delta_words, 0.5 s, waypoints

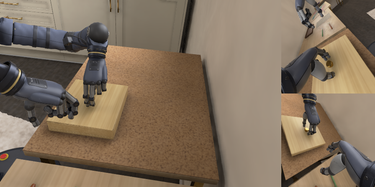R -202 399 413, 0 100 0, 89 0 45, 67, tips 15 5 125, 23 88 126, 6 88 126, -10 40 66, -21 39 60. L -149 495 618, -2 100 -5, -1 5 100, 52, tips 15 -14 125, 24 -82 126, 6 -80 125, -10 -40 59, -22 -41 54. Base. Camera 557, 3 61 80, 100 -5 0

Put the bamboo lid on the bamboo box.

R down 1 ccw 1 open 1t500500500i500501500m500501500r500500500l501501500 L up 1 cw 1 open 21t500511500i499492500m500489500r500500505l501502506 B500500500
